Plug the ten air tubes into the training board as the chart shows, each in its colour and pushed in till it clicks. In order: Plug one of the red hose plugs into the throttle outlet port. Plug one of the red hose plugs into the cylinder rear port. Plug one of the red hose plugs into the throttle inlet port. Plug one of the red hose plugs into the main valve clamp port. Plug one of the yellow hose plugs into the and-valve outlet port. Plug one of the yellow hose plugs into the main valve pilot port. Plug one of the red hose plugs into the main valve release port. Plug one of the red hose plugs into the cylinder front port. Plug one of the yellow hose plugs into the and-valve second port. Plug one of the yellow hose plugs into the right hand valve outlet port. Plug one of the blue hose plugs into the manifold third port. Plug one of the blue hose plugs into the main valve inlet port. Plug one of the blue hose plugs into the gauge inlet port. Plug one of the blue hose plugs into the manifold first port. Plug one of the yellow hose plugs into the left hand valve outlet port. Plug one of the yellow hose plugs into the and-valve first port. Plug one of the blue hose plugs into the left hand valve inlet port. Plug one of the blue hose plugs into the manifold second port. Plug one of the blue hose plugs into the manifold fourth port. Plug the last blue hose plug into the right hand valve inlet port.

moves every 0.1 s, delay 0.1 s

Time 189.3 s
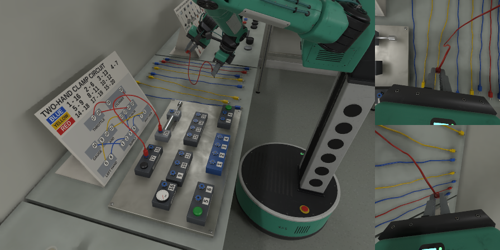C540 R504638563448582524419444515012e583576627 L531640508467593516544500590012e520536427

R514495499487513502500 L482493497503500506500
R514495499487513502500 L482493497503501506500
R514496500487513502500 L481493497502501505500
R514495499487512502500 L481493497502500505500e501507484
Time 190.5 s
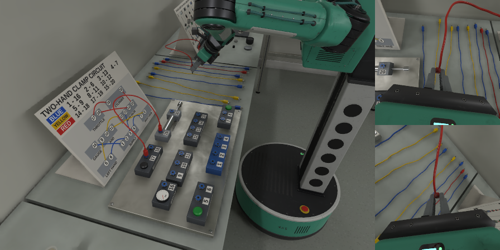C540 R519633563448585504451466580012e601586638 L507632504448582526544500590012e521541410

R513497499487513502500e515506507 L499498499
R512497499487512502500e514507506
R512498499487512502500e515509506
R512498498487513502500e515509505
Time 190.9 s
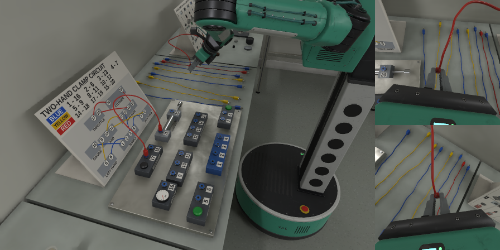C540 R524632562446584498465480592012e606588640 L506632504447581526544500590012e521541410

R511498498487513502500e515508505
R509499498489510502500
R507499500493507502500
R504499500496504501500
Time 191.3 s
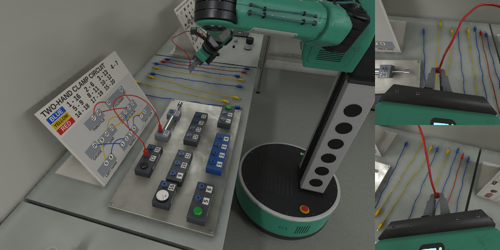C540 R528632562443581492484498599012e613591643 L506632504447581526544500590012e521541410

hold
hold
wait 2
R501499499
B499505500
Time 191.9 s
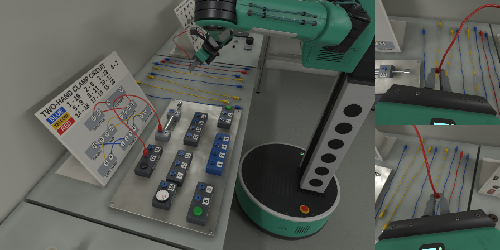C540 R529632562442581492486500599012e613592643 L506632504447581526544500590012e521541410

B499513500
B498523500
B497532500
B495541500
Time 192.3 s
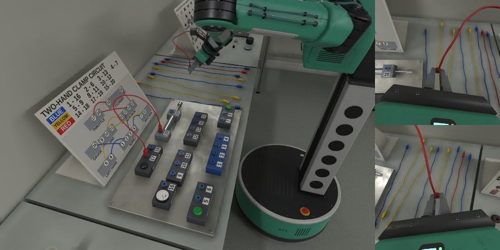C540 R527632556442581491486500599012e611592634 L505632498447581526544500590012e519541402

B495548500
L501499499 B494555500
B494561500
B493566500
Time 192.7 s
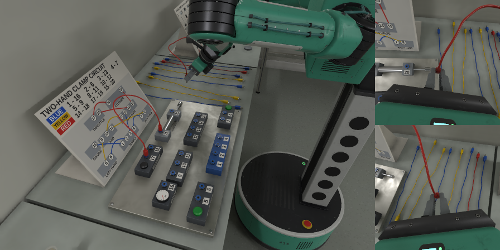C540 R523632535442581492486500599012e607592612 L501632477447581526544500590012e515541380

B493569500
B492572500
B493573500
B493572500
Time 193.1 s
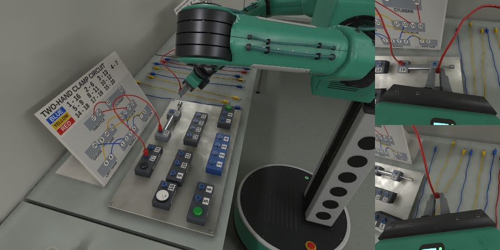C540 R518632506442581492486500599012e602592583 L495632448447581526544500590012e509541351

B493569500
B493566500
B493562500
B494556500
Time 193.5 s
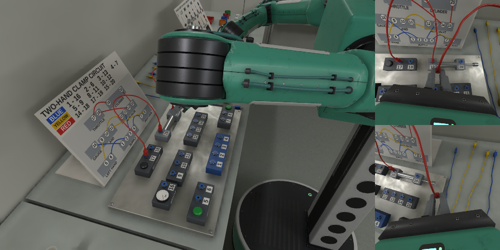C540 R512632478442581492486500599012e596592556 L489632420447581526544500590012e504541323

B495548500
B496541500
B497532500
B498523500
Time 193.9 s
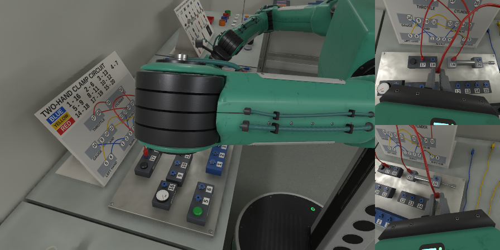C540 R508632459442581492486500599012e593592538 L485632401447581526544500590012e500541306

B498513500
hold
hold
hold
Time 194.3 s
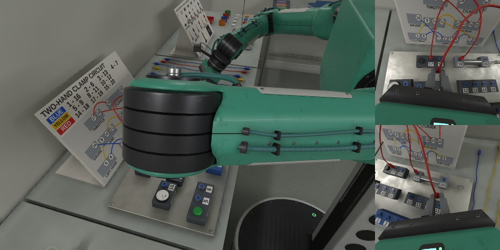C540 R507632454442581492486500599012e592592535 L485632396447581526544500590012e500541303

hold
hold
hold
hold
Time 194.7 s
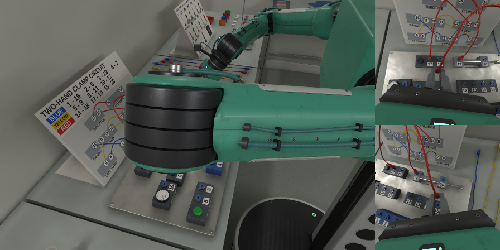C540 R507632454442581492486500599012e592592535 L485632397447581526544500590012e500541303

hold
R501500499 L495500503
R502501498 L489502506
R503502496 L482505512
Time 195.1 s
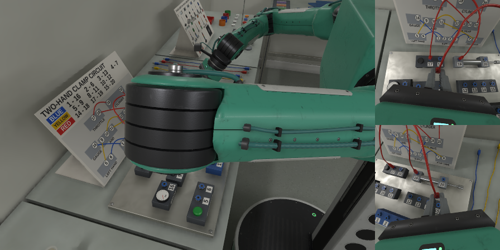C540 R507632454442581492486500599012e592592535 L483632397447581526544500590012e499541304

R503502495 L478507516e495505516
R503503495 L477511517e494507519
R503503495 L479515515e494511518
R504502495 L485521511e494517515
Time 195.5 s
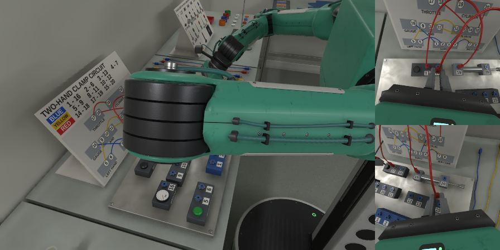C540 R508633453442581492486500599012e591593534 L474636404447581526544500590012e497544311

R504502495 L491525507e495519512
R503502496 L496523503e496518508
R502502496 L499517500e498514505
L501509499
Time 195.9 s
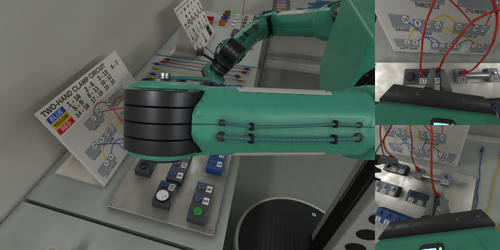C540 R509635451442581492486500599012e591594534 L470646407447581526544500590012e496551314

L501503499500501500500
hold
hold
hold
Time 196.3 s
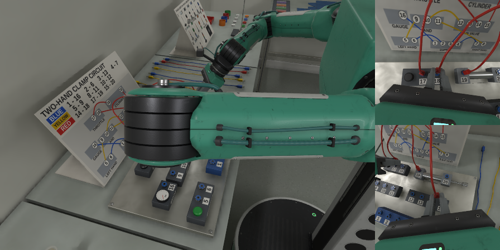C540 R509635451442581492486500599012e591595534 L470648407447581527545500589012e496552314

hold
R501499499
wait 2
L502499499
L504501499
L504502499
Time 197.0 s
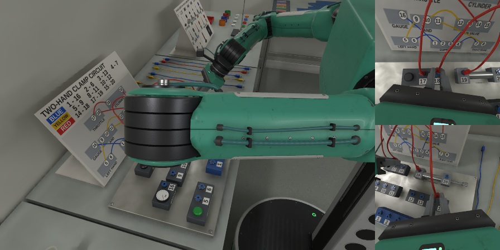C540 R509635451442581492486500599012e591595534 L470648406447581527545500589012e496552314

L503502499
L502502499
L502504499
L502505500
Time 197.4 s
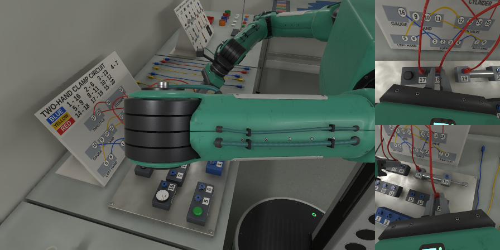C540 R509635451442581492486500599012e591595534 L471649406448581527545500589012e495553314

R500500499 L501505500e499510501
L501505499e499513497
L503506499e499514496
L503506499e500513497
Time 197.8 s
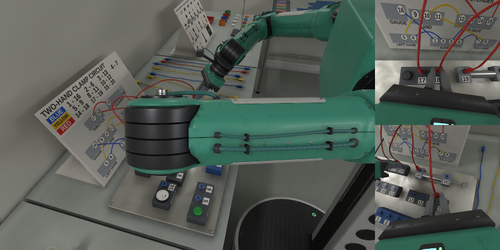C540 R509635451442581492486500599012e591594533 L471651406447580527545500589012e495557313

R502499499 L502507499
L502507499
L502508499
L502510498
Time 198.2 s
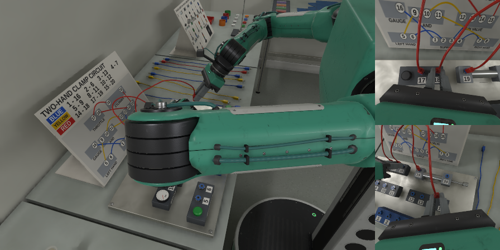C540 R510635450442581492486500599012e590595534 L471652406446580527545500589012e495560313

L502511499
hold
L502510499
hold
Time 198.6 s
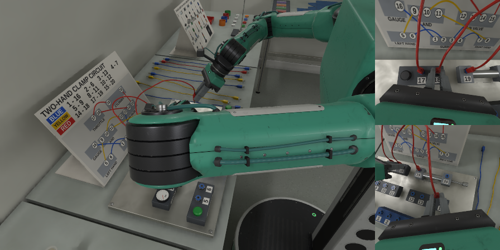C540 R510635450442581492486500599012e590595534 L471653406446580527545500589012e495561313

hold
L502506499
L503501499
L502498499
L502495499
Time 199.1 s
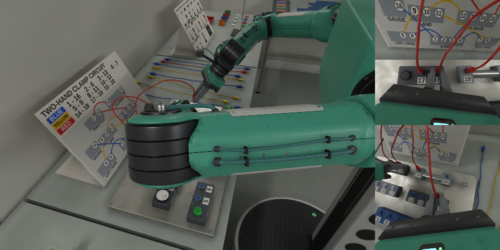C540 R509635451442581492486500599012e590595534 L471653406447580527545500589012e495560312

L502494499
hold
hold
L502496499500500501514
hold
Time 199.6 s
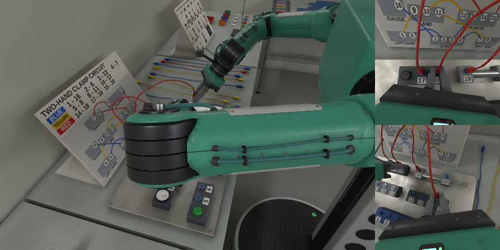C540 R509635451442581492486500599012e590595534 L471653406448581527545500589012e495560312

L502497499
L502498499
L507495496
R500500499 L515488492e502493493
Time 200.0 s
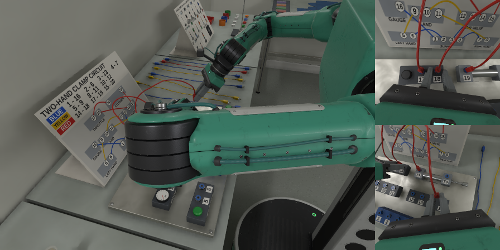C540 R509635450442581492486500599012e590595534 L472652406447581526545500589026e495559311

R501501496 L523480487501501500500e504486487
R502502492 L528474482500503500500
R502505488 L528469477500504500500
R503509485 L526469474500505500500
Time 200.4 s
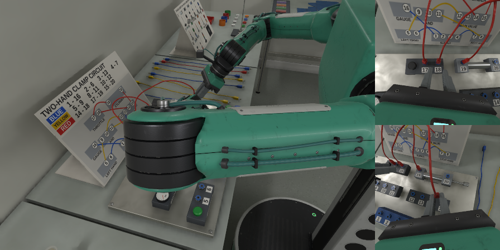C540 R510636449442581492486500599012e588597532 L481643400448581528548500588026e498552303

R502513485500499501500 L522469472500506500500e514479463
R502515488 L521470470500506500500e518478461
R501517493 L517469468500506500500e522479457
R501518497 L513470467500505500500e526490452
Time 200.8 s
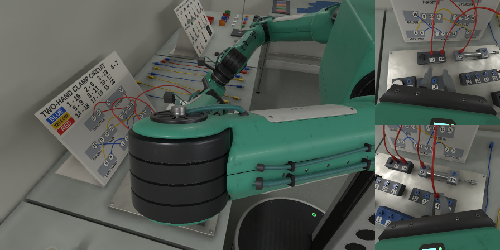C540 R510642443441581491485500599012e587602529 L491631388450580533555500584026e506544286

R501514499 L508474473500504500500e524500456
R501511500 L505484480500503500500e519505468
R500505501 L501491490e510501484
L500496496e503499496
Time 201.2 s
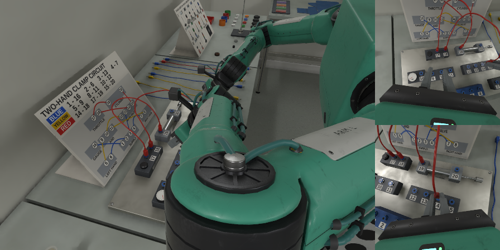C540 R510647443441581491485500599012e588604529 L493621378452580536559500580026e514544272

L501499500e499500501
hold
hold
R502500499
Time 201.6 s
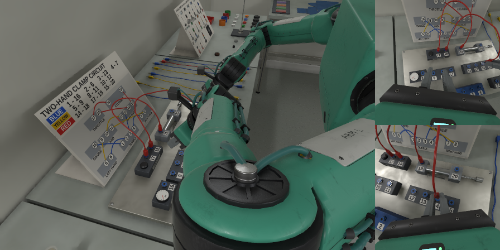C540 R510648443441581491485500599012e588604529 L493621378452580536559500580026e514544272

R503502499
R503503499
R503503500
R502503500
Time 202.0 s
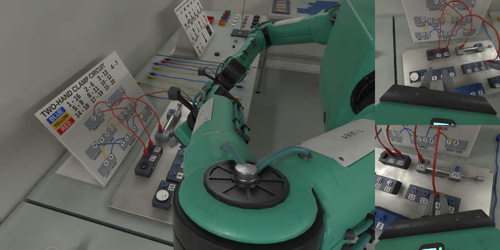C540 R511649443441581491485500599012e588605529 L493621378452580536559500580026e514544272

R502504500
R501505499
R501506499
R501506500
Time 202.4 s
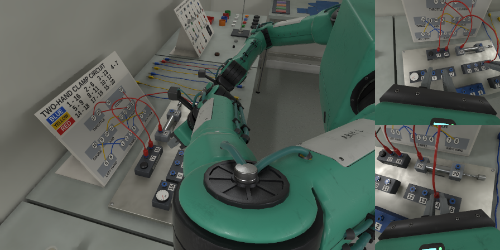C540 R511651443441580491485500599012e589606528 L493621378452580536559500580026e514544272

R501506500
R501507500
R501508500
R501509500
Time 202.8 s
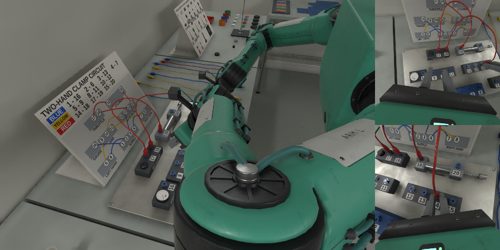C540 R511652443440580491485500599012e589607528 L493621378452580536559500580026e514544272

R501510500
R502509500
R502510500
R502511500
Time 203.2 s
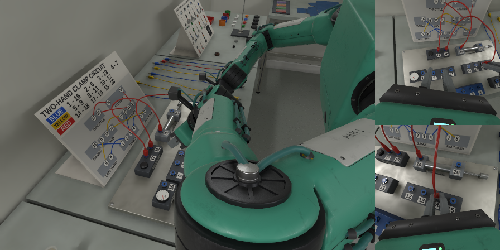C540 R511653443440579491485500599012e590607528 L493621378452580536559500580026e514544272

hold
hold
R502506500
R502502500
R502498500
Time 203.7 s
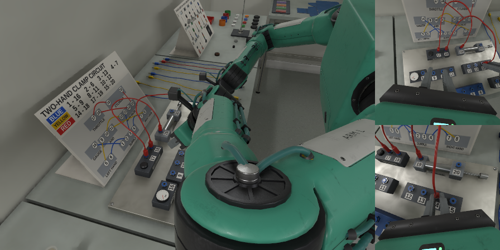C540 R511653443440580491485500599012e590607528 L493621378452580536559500580026e514544272

R501495499
hold
hold
hold
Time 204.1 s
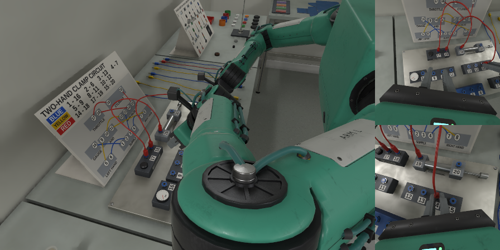C540 R511653443442581492485500599012e589607528 L493621378452580536559500580026e514544272

hold
R502496500500500501514 L503497500498499497500
R502497500 L505494500497498495500
R502499500 L507490500496497493500
R502501500 L509487501494496490500
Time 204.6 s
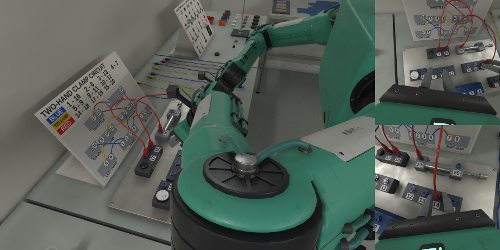C540 R511652443441581492485500599026e589607528 L494620378455583532558499582026e513540274

R507498501 L510486501493495489500
R514493502e506494506 L511486501494495489500
R520484505e509489510 L512485500494495489500
R520475509e511484513 L512485500494495489500
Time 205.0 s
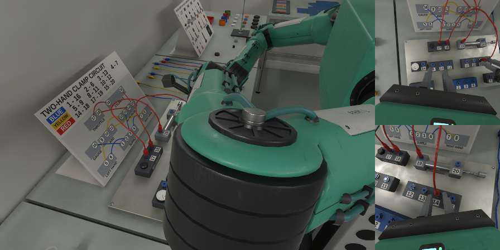C540 R514651443441580491485500599026e591605530 L498614378467592522552498585026e513533279

R514468511 L511485501493495489500
R507465513 L511485501494495489500
R503465513 L512486501494495489500
R503465512499500500500 L513486500494495489500
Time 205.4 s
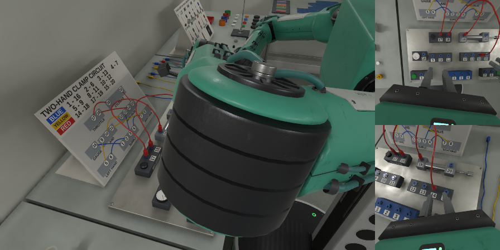C540 R519638448441580491485500599026e595597535 L502608378481597512545498589026e512528283

R503463512 L513485501494495489500e498488514
R503463511 L513485501494496489500
R502469509 L511487501495497491500
R501478506 L507491500496497493500
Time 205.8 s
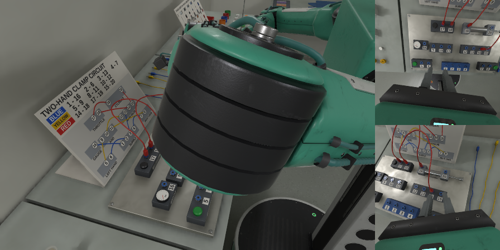C540 R520623453441580491485501599026e598588539 L507602379496600502539499592026e512524288

R500488503 L504495499
R500495500
hold
hold
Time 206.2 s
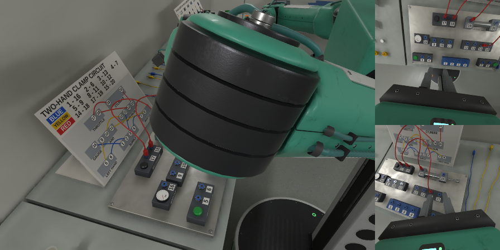C540 R520618454441580491485501599026e598587539 L509600379500600500537500593026e512523289

hold
B501494500
B502483500
B504471500
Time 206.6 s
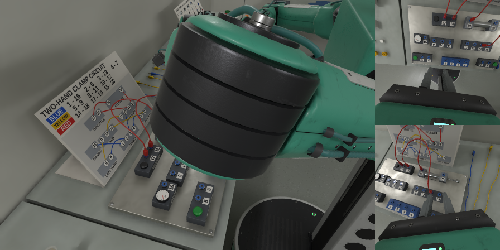C540 R520618456441580491485500599026e598587542 L509601381501600500537500593026e512523292

B506460500
B508450500
B509442500
B509437500
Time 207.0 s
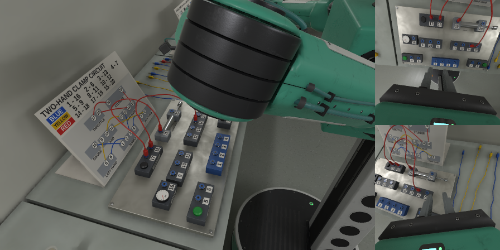C540 R523619477441580491485500599026e601587562 L512600401500600500537500593026e515523312

L501499500 B509433500
B510432500
B510434500
B509439500
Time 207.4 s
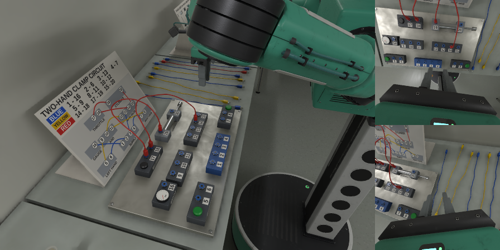C540 R528618505441580491485501599026e605587589 L517600430500600500537500593026e519523339

B508445499
B507453499
B505463500
B503475500
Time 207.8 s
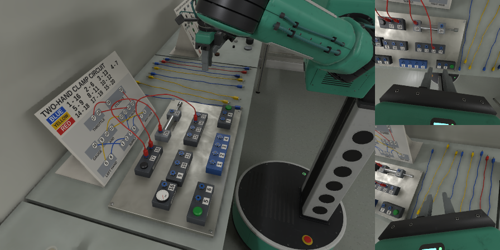C540 R531619525441580491485501599026e609587609 L520600450500600499537500593026e523523359

B502488500
hold
hold
hold
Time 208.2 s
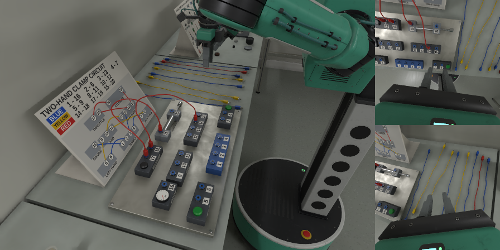C540 R531618527441580491485500599026e609587612 L520601452500600500537500593026e523523362

R502500502500501500500
hold
hold
hold
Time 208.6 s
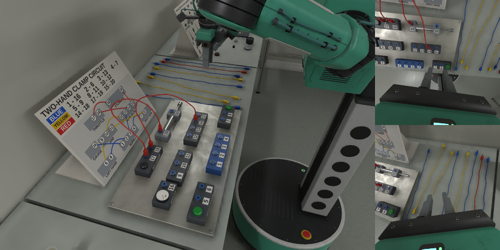C540 R532619528441580491486501599026e609587612 L520600453500600500537500593026e523523362

R498499499503497500500
R495499501506494500504
R490500503509491499500
R488500503512489499500
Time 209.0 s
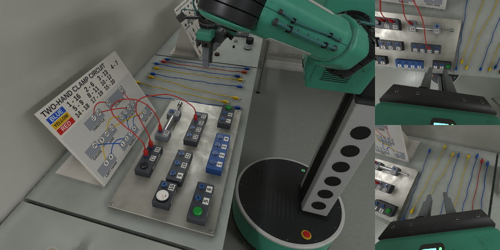C540 R529619528442581493478493597030e607586612 L520600452500600500537500593026e523523362

R486500503513488499500
R485499503514487499500
R485499504514487499500
R486499504513487499500
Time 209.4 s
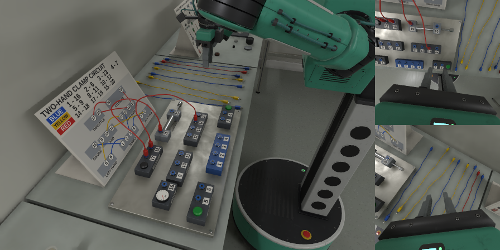C540 R523619530444583498461475589030e601583610 L520600452500600500537500593026e523523362

R486499504513487499500
R486499503513487499500 L502499500
R486498503514487500500 L504501503500500499500
R487499503514487500500 L507503507499500497504
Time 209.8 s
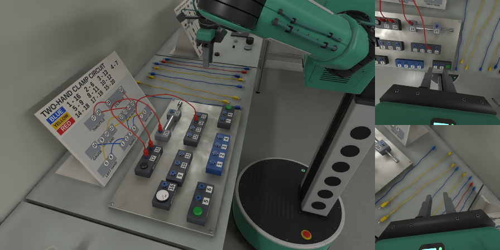C540 R516619532445584504445460573030e596580608 L521601453501600500537500593026e523523363

R486499503513487499500 L510506512498499495500
R485500504513488499504 L513508516498499494500
R484499504513488499500e487489494 L514509517498500493500
R485498503513487499500 L514510516498500493500
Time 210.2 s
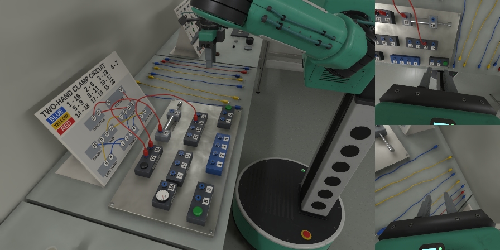C540 R510619533445583510432449553034e591577605 L525604459509600497537500593030e519524371

R485498503514487499500 L514511515498499493500
R485499502514487500500 L513512514497499493500
R485499503513487500500 L513512514497499492500
R485499503513487499500 L513513515498499492500e492509523
